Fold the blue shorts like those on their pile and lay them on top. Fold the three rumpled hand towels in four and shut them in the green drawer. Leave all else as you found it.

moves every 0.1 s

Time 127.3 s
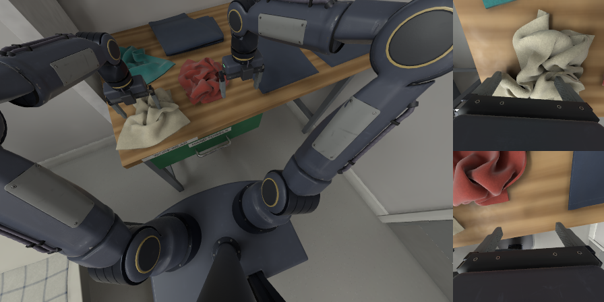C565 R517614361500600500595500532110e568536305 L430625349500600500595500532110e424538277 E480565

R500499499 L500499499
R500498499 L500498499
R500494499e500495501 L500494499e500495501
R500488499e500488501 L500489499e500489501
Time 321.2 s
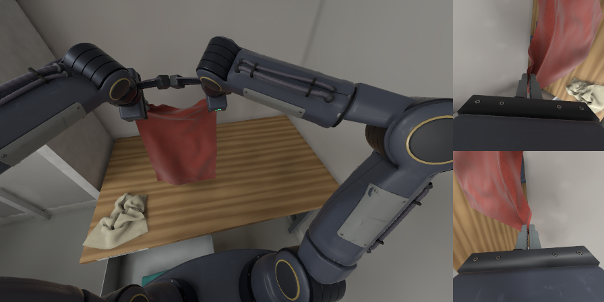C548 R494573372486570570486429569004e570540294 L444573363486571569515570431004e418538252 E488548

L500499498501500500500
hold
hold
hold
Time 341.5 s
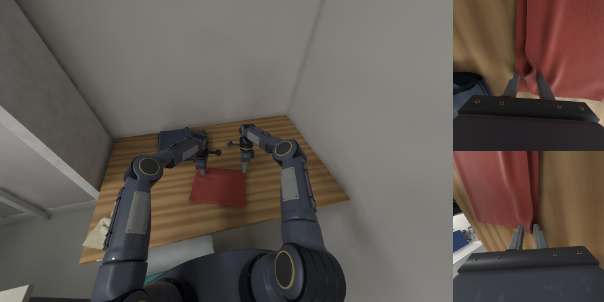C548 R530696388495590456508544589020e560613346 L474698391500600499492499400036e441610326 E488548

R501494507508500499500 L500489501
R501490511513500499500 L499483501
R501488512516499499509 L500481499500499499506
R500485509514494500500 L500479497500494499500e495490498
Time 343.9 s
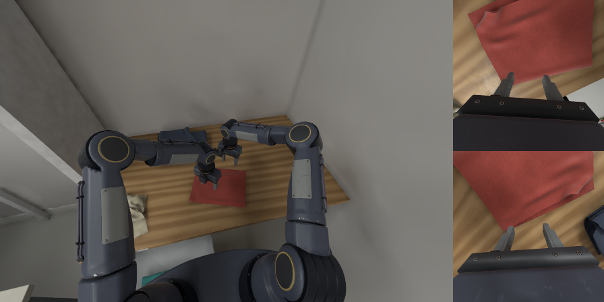C548 R510680391500600500412500547058e563592342 L485679357500600500588500453058e437574315 E488548

R481499494501483500500 L513499485500483500500
R480499494501482500500 L513499485500483500500
R481499494500483500500 L514499485500483500500
R485499495500486500500 L512499488500486500500
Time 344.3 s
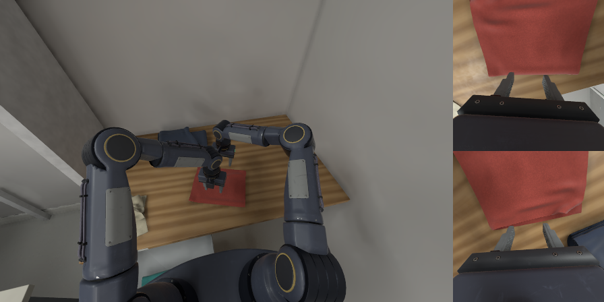C548 R501679389500600500402500520058e559594343 L491679350500600500598500480058e442570314 E488548

R489499496500490500505 L508500492500490500505
R494499497500495500500 L503499495500495499500
L501499498
R500499499500500500497 L500499499500500500497
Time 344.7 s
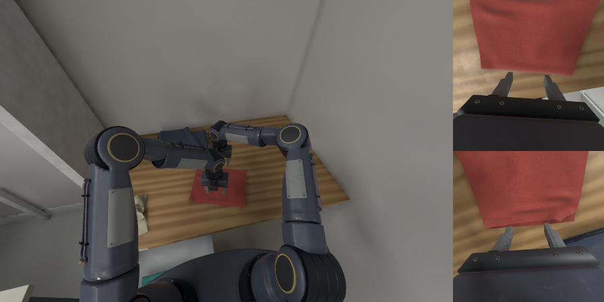C548 R498679388500600500401500511063e557594344 L493679348500600500599500490063e444569313 E488548

hold
hold
L500499499500500500507
hold
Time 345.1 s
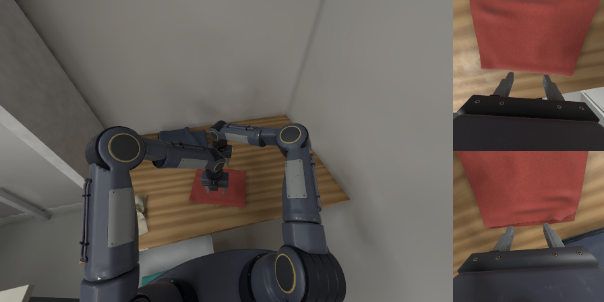C548 R498679388500600499401500511060e557594344 L493679348500600500599500490060e444569313 E488548

hold
L499500499
hold
hold
L500499499
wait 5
L501500499
hold
L500499499
hold
R499500499 L499500499
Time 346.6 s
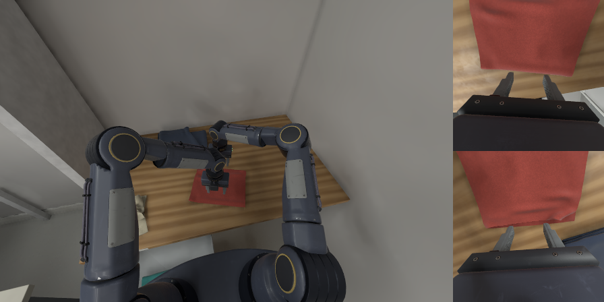C548 R498679388500600499401500511060e557594344 L493679348500600500599500490060e445569313 E488548

R499506498 L500507499
R499514498 L500515500
R499524497 L501523501
R499529498 L500528501
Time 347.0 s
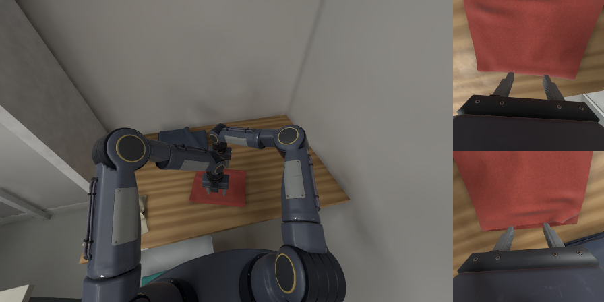C548 R498685388500600499401500511060e556597345 L493685349500600500599500490060e446572316 E488548

R499530498500499500500 L501530499
R500525498 L500526499500499500500e504519510
R500520498 L500520499
R500515499 L499515499
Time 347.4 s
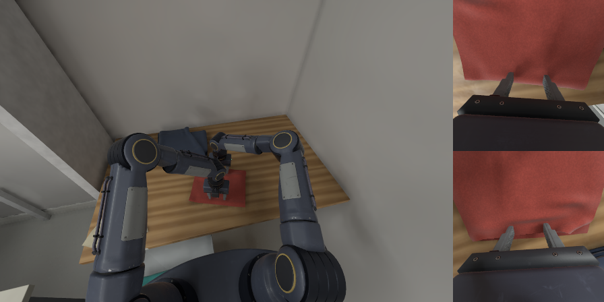C548 R497696388500600499401500510060e554603346 L494696349500600500600500490060e449580319 E488548

R500511499 L500511499
R500506499 L500507499
R500504499
hold
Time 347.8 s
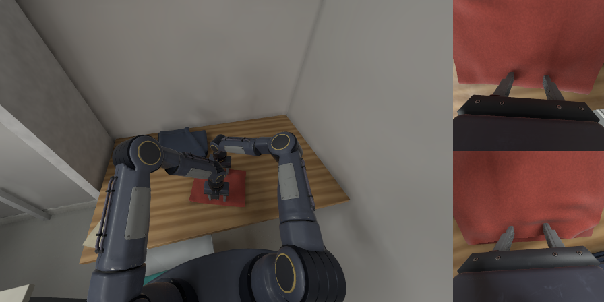C548 R497699388500600499401500510060e554605346 L494699349500600500600500490060e450582321 E488548

hold
R500503499500500500490 L499502499500500500490
hold
hold
hold
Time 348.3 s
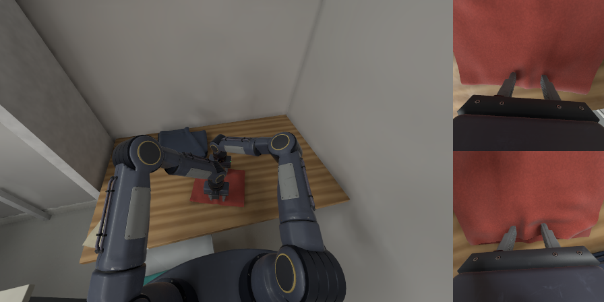C548 R497699388500600499401500510050e554605346 L494699349500600500600500490050e450582321 E488548

hold
hold
R500503498500500500490 L500501499500500500490
R500503498500500500490 L500501499500500500490
hold
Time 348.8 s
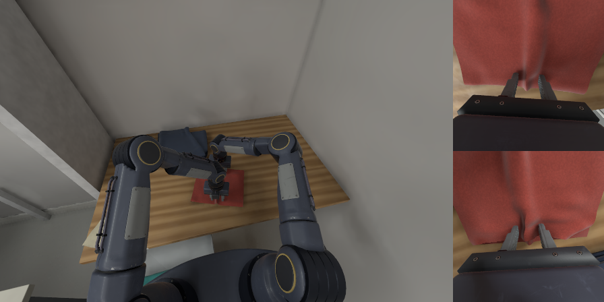C548 R497699388500600500401500510041e554605346 L494699349500600500600500490041e450582321 E488548

hold
R500503498500500500490 L499502499500500500490
R501503498500500500490 L499502499500500500490
R501503498500500500503e502507501 L499502499500500500503
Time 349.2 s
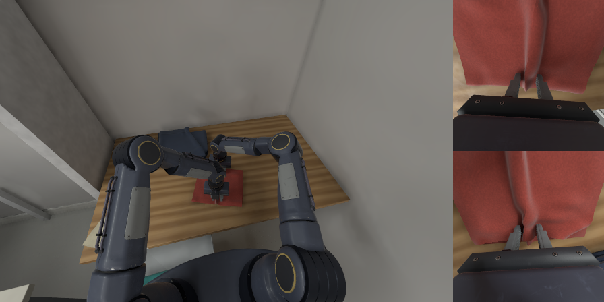C548 R497699388500600500401500510031e554605346 L494699349500600500600500490031e450582321 E488548

Re501506501
R501503498500500500492 L499502499500500500492
hold
hold
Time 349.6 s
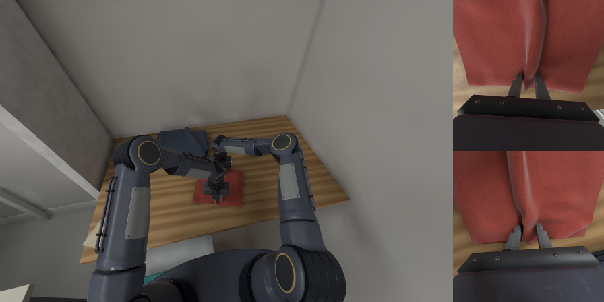C548 R497699388499600500401499510031e555606346 L494699349500600500600500490024e450582321 E488548

hold
hold
hold
R500503498499500500490 L499502499500500500490
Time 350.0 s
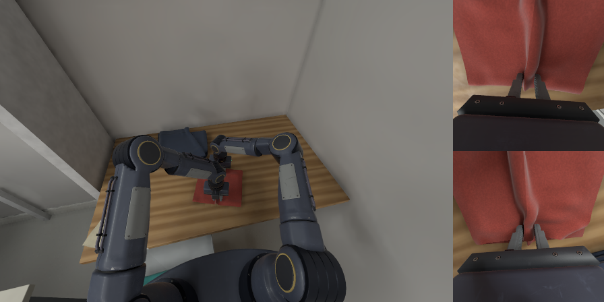C548 R498699388499600500401499510017e555606346 L494699349500600500600500490017e449582321 E488548

R500503498499500500490 L499502499500500500490
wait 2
R500503498500500500492 L499502499500500500492
R500503498500500500492
R500503498500500500492
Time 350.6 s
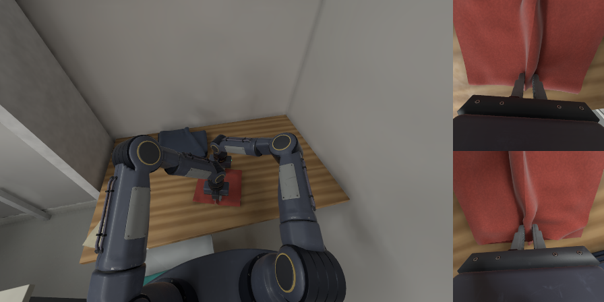C548 R498699388499600500401499510011e555606346 L494699349500600500600500490016e449582321 E488548

hold
hold
hold
R500503498500499500495 L499503499500500500494
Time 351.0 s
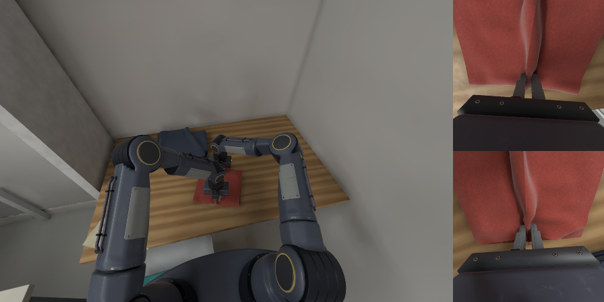C548 R498699388499600500401499511010e555606346 L494699349500600500600500490011e449582321 E488548

hold
L499502498500500500495
L499502499500500501495
hold
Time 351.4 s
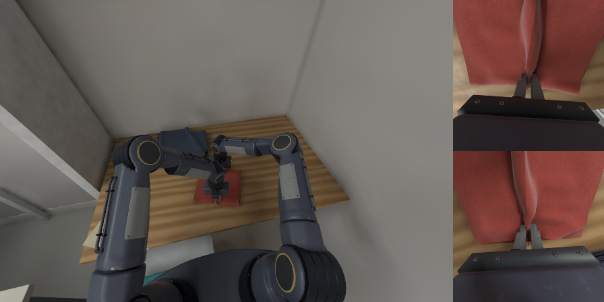C548 R498699388499600500400499510009e555606346 L494699349500600500600500490009e449582321 E488548

R500503498500500500495 L500503499500500500500
R500503498500500500495
hold
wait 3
R500497498 L499496499
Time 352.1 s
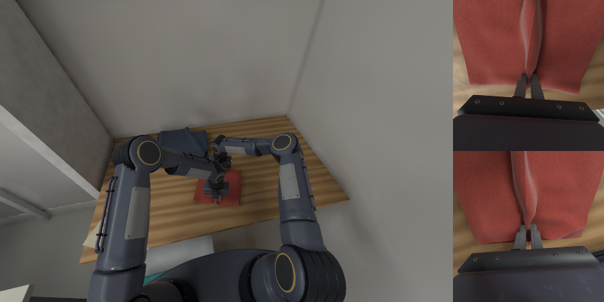C548 R498699388499600500401499510009e555606346 L494699349500600500600500490009e449582321 E488548

R500489498 L499488499
R500478498 L499478499
R499469499 L499471498
R499465499 L500466498
